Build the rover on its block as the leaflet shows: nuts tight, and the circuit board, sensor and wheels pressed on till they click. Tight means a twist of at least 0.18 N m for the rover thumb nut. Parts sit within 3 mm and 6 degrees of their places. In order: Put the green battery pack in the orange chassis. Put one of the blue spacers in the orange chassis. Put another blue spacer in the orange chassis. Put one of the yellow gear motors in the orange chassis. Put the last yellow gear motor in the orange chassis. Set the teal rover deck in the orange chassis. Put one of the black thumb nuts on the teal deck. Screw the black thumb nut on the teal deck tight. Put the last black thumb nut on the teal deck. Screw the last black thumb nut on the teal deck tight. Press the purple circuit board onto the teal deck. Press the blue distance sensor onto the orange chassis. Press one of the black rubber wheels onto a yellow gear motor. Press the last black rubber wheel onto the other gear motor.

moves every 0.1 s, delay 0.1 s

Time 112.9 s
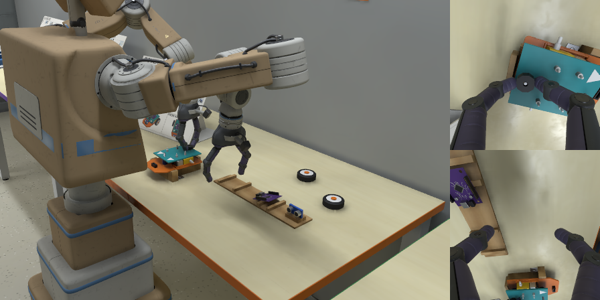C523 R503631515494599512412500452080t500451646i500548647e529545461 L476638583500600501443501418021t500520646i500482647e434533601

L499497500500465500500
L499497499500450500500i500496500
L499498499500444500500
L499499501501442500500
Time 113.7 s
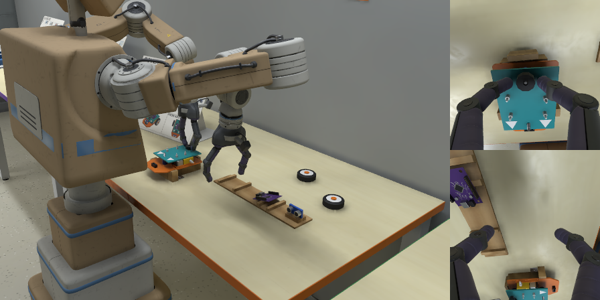C523 R503631515494599512412500452080t500451646i500548647e529545461 L474637583499600500566500425031t500524646i500476647e434541608

L498499500500442500500
L498499500501442500500e501508502
L499499500501442500500e501503500
L499499499500443500500e501500498
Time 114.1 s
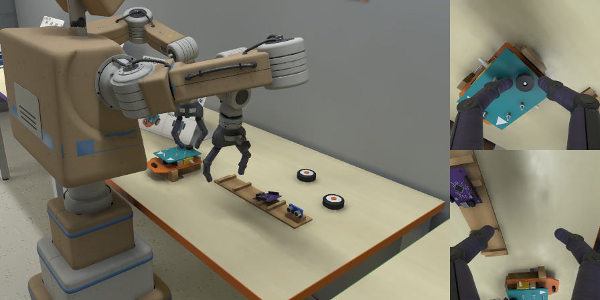C523 R503631515494599512412500452080t500451646i500548647e529545461 L474637583500600499600500502032t500525646i500476647e434546610

L498499500500443500500
L498499500500443500500e501500498
L498499500500443500500
L499498500500442500500e500499500
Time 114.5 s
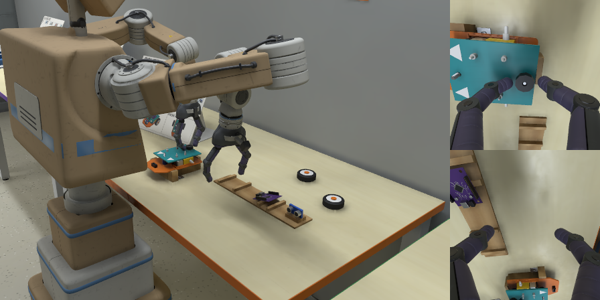C523 R503631515494599512412500452080t500451646i500548647e529545461 L475637582500600500565500576032t500525646i500476647e434546610

L499499500500442500500e500497499
L498498500500442500500e500499500
L498499500500441500500e501502499
L499499500500442500500e501502499
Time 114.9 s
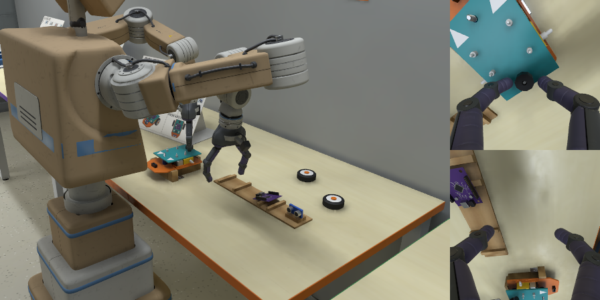C523 R503631515494599512412500452080t500451646i500548647e529545461 L475637581500600500485500599032t500525646i500476647e434546610

L499499500500442500500e501500498
L498499500500442500500
L498500500500443500500e500501501
L498501500500447500500
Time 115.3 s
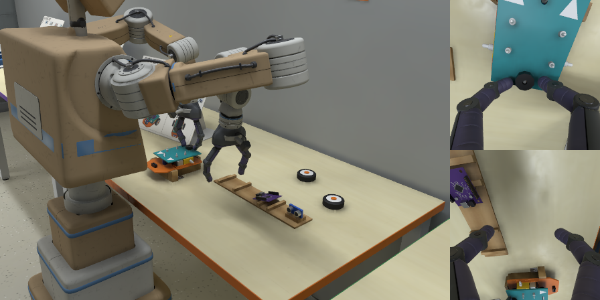C523 R503631515494599512412500452080t500451646i500548647e529545461 L476637582500600501421500562032t500525646i500476647e434547610

L498500500500466499500
L498500500500487499500
hold
hold
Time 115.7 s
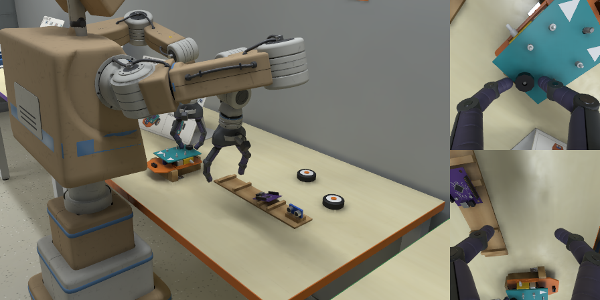C523 R503631515494599512412500452080t500451646i500548647e529545461 L476638582500600501400500505032t500525646i500476647e434548611

L499498499
Lt500496500i500505500
hold
Lt500496500i500505500
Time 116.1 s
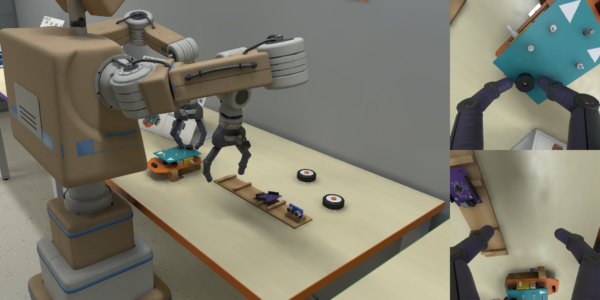C523 R503631515494599512412500452080t500451646i500548647e529545461 L476637582500600501400500505030t500524646i500477646e434548611

Lt500496500i500505500
L498498500500502500500t500496500i500501500
L498499500500514500500t500491497i500515494
L499499500500528500500t500481491i500531484e501493495
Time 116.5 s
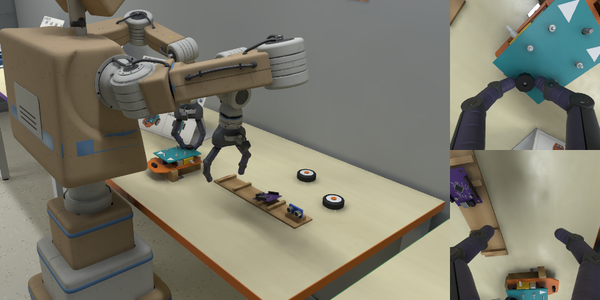C523 R503631515494599512412500452080t500451646i500548647e529545461 L476637582500600501400500506023t500520646i500480647e434548611

L499499500500542500500t500474487i500540477
L499498500500552500500i500538478
L498498500500556500500t500474486i500539477
L498498500500558500500t500474487i500538478e500487493
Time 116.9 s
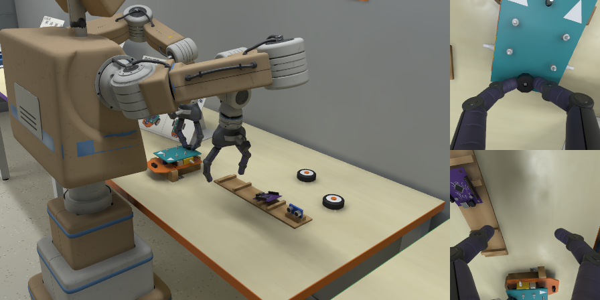C523 R503631515494599512412500452080t500451646i500548647e529545461 L476638581500600500426500567018t500518645i500484646e434544609

L498498500500557500500
L499498500500559500500
L499498500500557500500e500488491
L499498500500557500500t500475488i500537479
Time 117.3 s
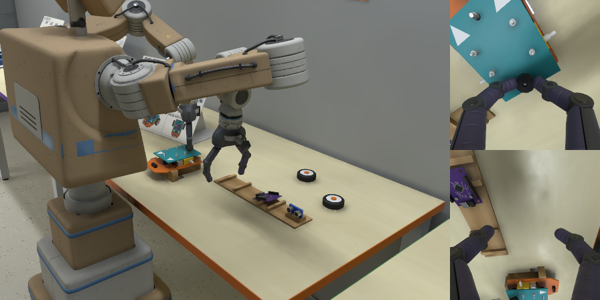C523 R503631515494599512412500452080t500451646i500548647e529545461 L475638581500600500502500600018t500518645i500483646e434539606

L498498500500559500500e501495494
L498498500500557500500e501501499
L498499501500558500500
L499499501499559500500e500500500
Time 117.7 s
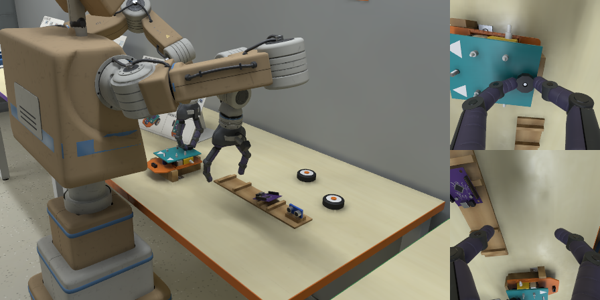C523 R503631515494599512412500452080t500451646i500548647e529545461 L474638581500600500576500564018t500518645i500483646e434536604

L499498500499558500500e500502502
L499498500500557499500e500501501
L498498500500558499500e501501499
L498498500500558500500e501502500
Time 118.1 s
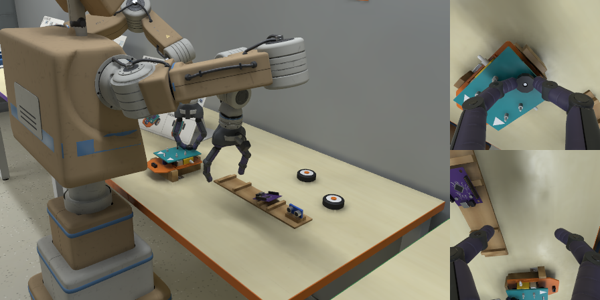C523 R503631515494599512412500452080t500451646i500548647e529545461 L474638582500600500599500485018t500518645i500483646e434536604

L499498500500559500500
L499499500500559500500e501500498
L498499500500558499500e500503502
L498499500500555500500
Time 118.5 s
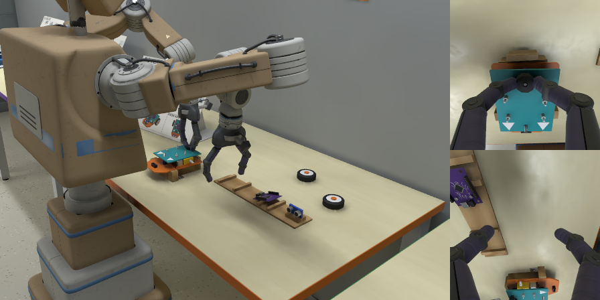C523 R503631515494599512412500452080t500451646i500548647e529545461 L475638583499600500553501415018t500518645i500483646e434535603

L498498500500543500500t500474486i500539477e500501500
L498498500500527500500
L498499501500520500500
L499498500500519500500
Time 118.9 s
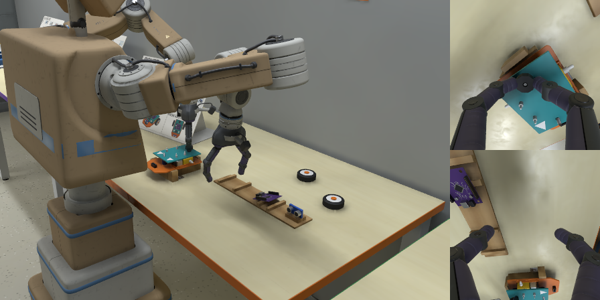C523 R503631515494599512412500452080t500451646i500548647e529545461 L475638583499600501500501400017t500518645i500484646e434536603

L499498500500519500500e501502500
L499498500499519500500
L498499501499518500500e500503503
L498498501500519499500
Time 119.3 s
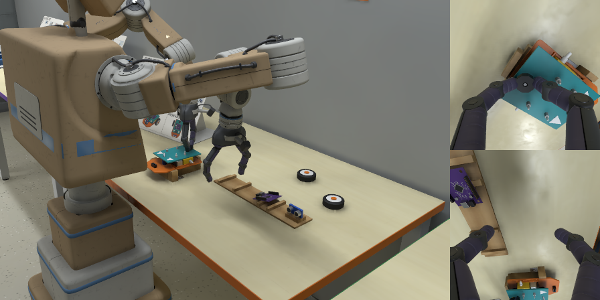C523 R503631515494599512412500452080t500451646i500548647e529545461 L476638583499600500472500404017t500518645i500484645e434535603

L498498500500519499500
L499498500500519500500
L499498500500519500500
L498498500500517500500
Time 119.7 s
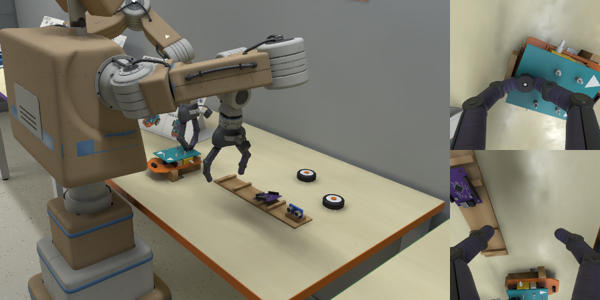C523 R503631515494599512412500452080t500451646i500548647e529545461 L476638583500600500447500415017t500518645i500484645e434535603

L498498501500510500500
L498498501500504500500
hold
hold
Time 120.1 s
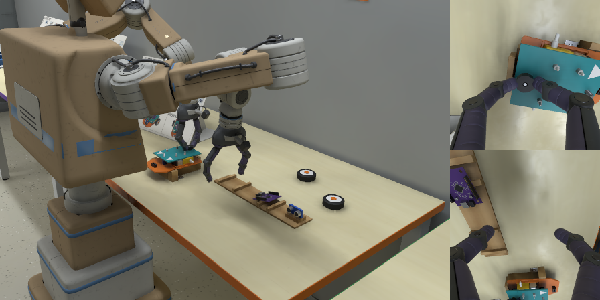C523 R503631515494599512412500452080t500451646i500548647e529545461 L476638583500600501436500423017t500517645i500484645e434534602

L498499500500502500500
L498499500500503500500
hold
hold
hold
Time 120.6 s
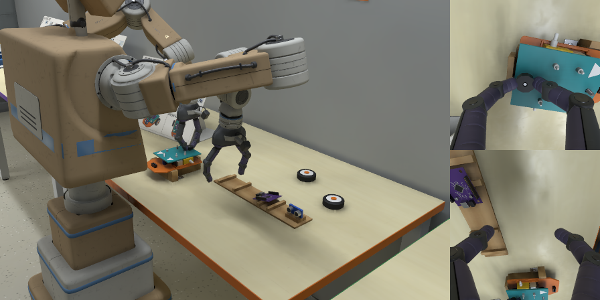C523 R503631515494599512412500452080t500451646i500548647e529545461 L476638583500600501435500424017t500517645i500484645e434534602

L498498500500503500500
L499498500500504500500
L499499500500503500500
hold
hold
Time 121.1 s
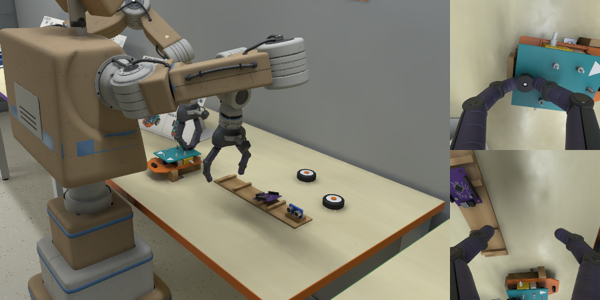C523 R503631515494599512412500452080t500451646i500548647e529545461 L476638583500600501432500426017t500517645i500484645e434533601

L498498500500503500500
L498499500500505500500
L498499501500504500500
hold
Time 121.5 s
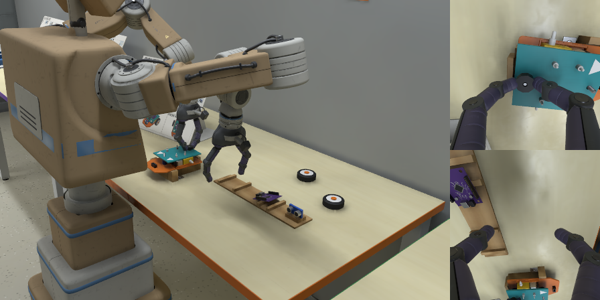C523 R503631515494599512412500452080t500451646i500548647e529545461 L476638583500600501431500428017t500517645i500484645e434533601

hold
hold
L499498500500504500500
L499498500500506500500
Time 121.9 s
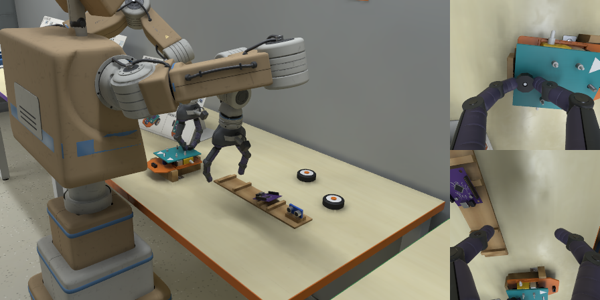C523 R503631515494599512412500452080t500451646i500548647e529545461 L476638583499600501429500430017t500517645i500484645e434533601

hold
hold
hold
L498499500500504500500
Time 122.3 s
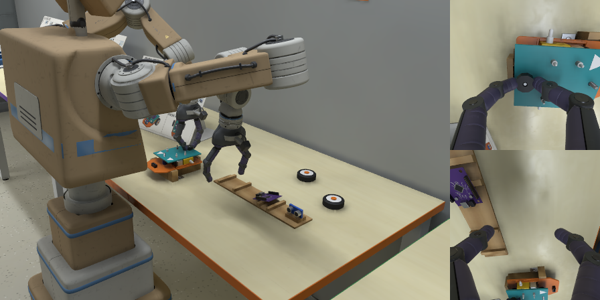C523 R503631515494599512412500452080t500451646i500548647e529545461 L476638583499600501426500433017t500517645i500484645e434533601

L498499500500507500500
L498498501500506500500
hold
hold
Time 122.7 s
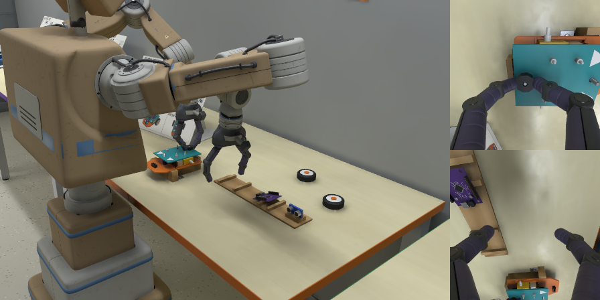C523 R503631515494599512412500452080t500451646i500548647e529545461 L476638583499600501422500438017t500517645i500484645e434533600

hold
Lt500486494i500521491
Lt500501500i500501500
Lt500502500i500498500
Lt500503500i500496500
L499499499t500503500
Lt500502500
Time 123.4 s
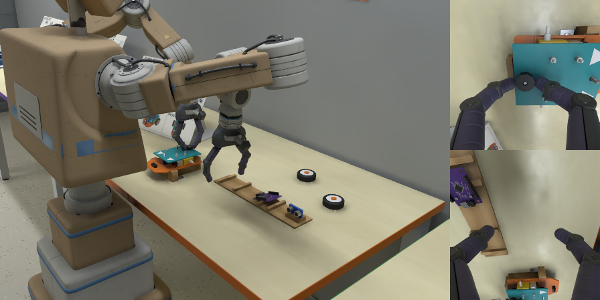C523 R503631515494599512412500452080t500451646i500548647e529545461 L476638583499600501422500438023t500520645i500481646e434532600

Li500497500
Lt500501501
L498498500499495499500t500502501
L498496500499487499500i500498501
L498496500500474500500
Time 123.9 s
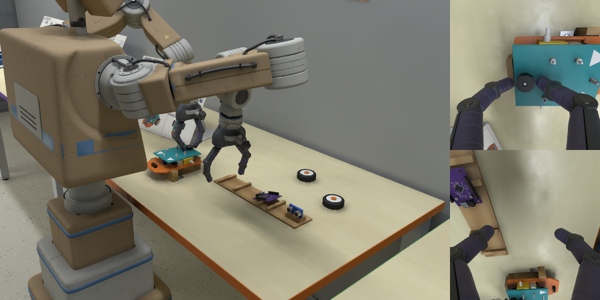C523 R503631515494599512412500452080t500451646i500548647e529545461 L476638583500600501423500436029t500523646i500477646e434533601

L498497500500458500500
L499498500500447500500
L498498500500445500500
L498498500500443500500
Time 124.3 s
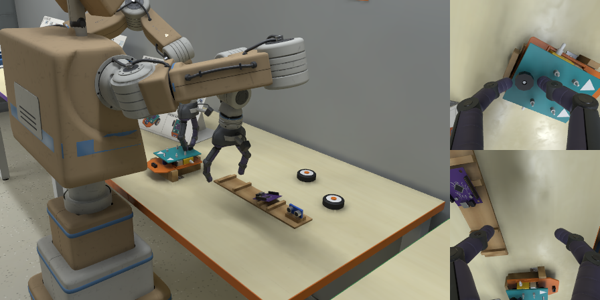C523 R503631515494599512412500452080t500451646i500548647e529545461 L475637583500600500468500405032t500524646i500476647e434535604

L499499500500445500500
L499499500500444500500
L499499500500443500500
L499499500501443500500
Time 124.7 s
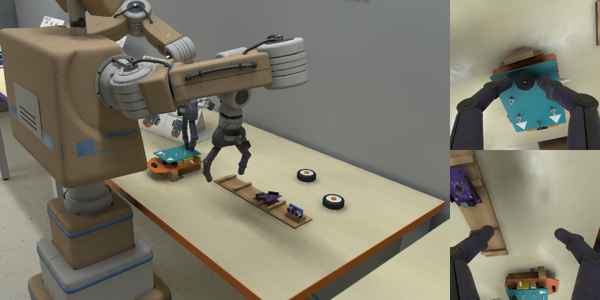C523 R503631515494599512412500452080t500451646i500548647e529545461 L475637583500600499548500412032t500524646i500476647e434540608

L498499499501445500500
L498499499500444500500
L498499500500445500500e501506501
L499499501500444500500e501502499
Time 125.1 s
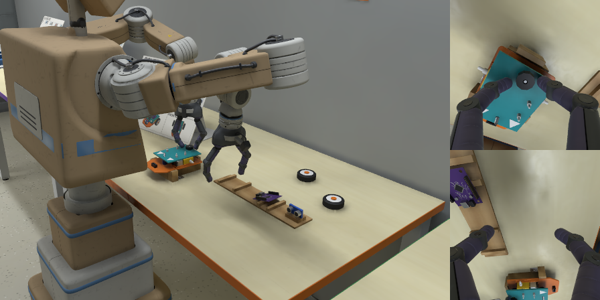C523 R503631515494599512412500452080t500451646i500548647e529545461 L474637582500600500597500476032t500524646i500476647e434546610

L499498500500444500500e501500498
L498499500500444500500e501500498
L498499500500444500500e501500498
L499499500500445500500e501501499
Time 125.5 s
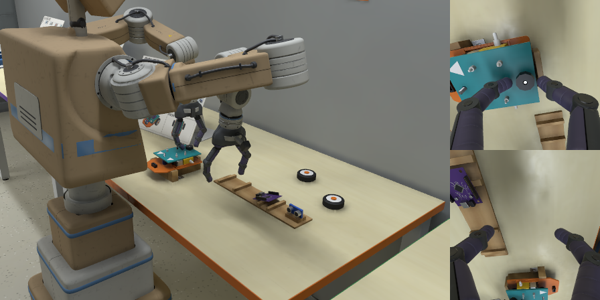C523 R503631515494599512412500452080t500451646i500548647e529545461 L474637581500600500588500547032t500524646i500476647e434546610

L499499500500444500500e501502499
L498500500500443500500e501500498
L498501500500443500500
L498500500500457500500
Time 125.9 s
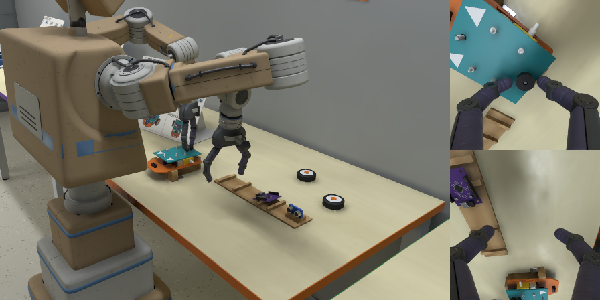C523 R503631515494599512412500452080t500451646i500548647e529545461 L475637581500600500515500599032t500524646i500476647e434546610

L498500500500479500500
hold
hold
hold
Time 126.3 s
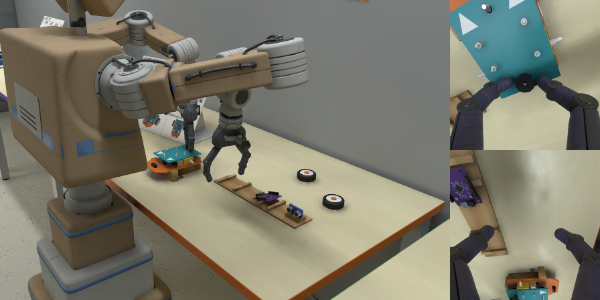C523 R503631515494599512412500452080t500451646i500548647e529545461 L475637581500600500476500597032t500524646i500476647e434548610

L499499500500519500500e500493498
L499499500500537500500
L499499500500546500500
L499499500499543500500t500494500i500507500
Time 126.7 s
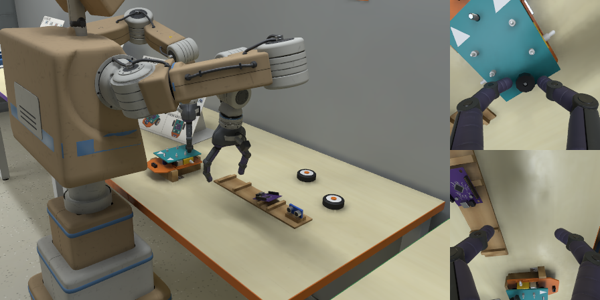C523 R503631515494599512412500452080t500451646i500548647e529545461 L475637581500600500502500600032t500524646i500476647e434546609

L499498501499526499500t500497500i500505499
L498499501500511499500t500488496i500518493
L498499500t500479491i500531485
L498499500500501500500t500472486i500539477
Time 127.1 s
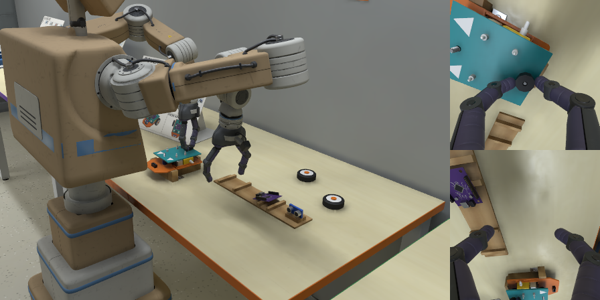C523 R503631515494599512412500452080t500451646i500548647e529545461 L475638581500600499542500591022t500520645i500481646e434544609

L499498500500508500500i500538478
L498498500500517500500t500473486i500538478
L498498500500521500500
L499498500500521500500
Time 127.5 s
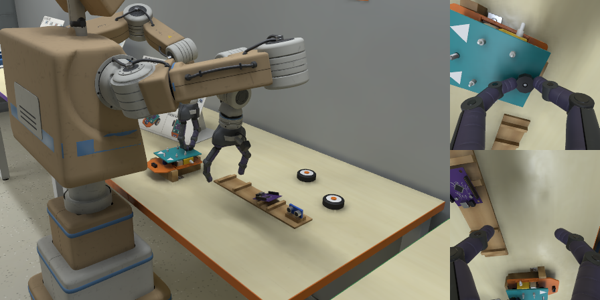C523 R503631515494599512412500452080t500451646i500548647e529545461 L475638581500600500553500585017t500517645i500483645e434543608

L500498499500517500500t500477489i500533482
L500498499500511499500t500475487i500536479
L500498498500508499500
L500498498500508500500
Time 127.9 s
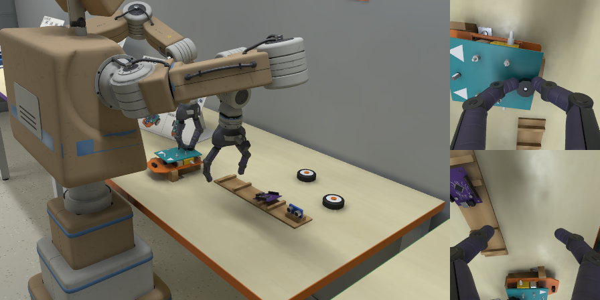C523 R503631515494599512412500452080t500451646i500548647e529545461 L474638582500600500571500570014t500516644i500485645e434542608

L500498498499508500500e501497496
L500498498499508499500
L500498498500508499500
L500498498500508500500
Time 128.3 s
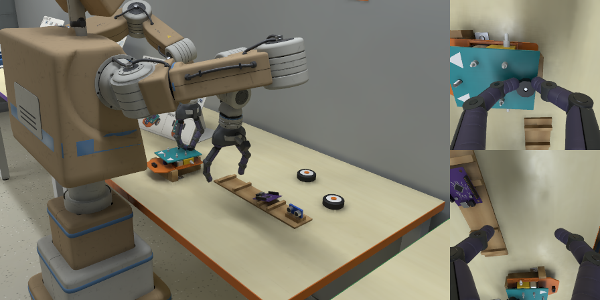C523 R503631516494599512412500452080t500451646i500548647e529545461 L474638582500600500578501563014t500516644i500485645e434540607

L500498497500508500500
L500497497499507499500
L502497494499507499500t500477488i500531481
L502497493499509499500
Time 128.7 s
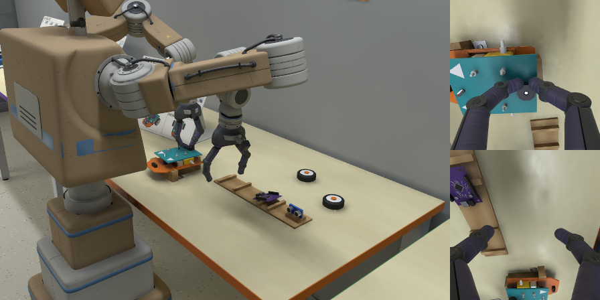C523 R503631516494599512412500452080t500451646i500548647e529545461 L473638583499600501584500553004t500512643i500491643e434540607

L502497493499514499500
L502497492499519500500
L502497492499522500500
L502497491498523499500t500478488i500530480
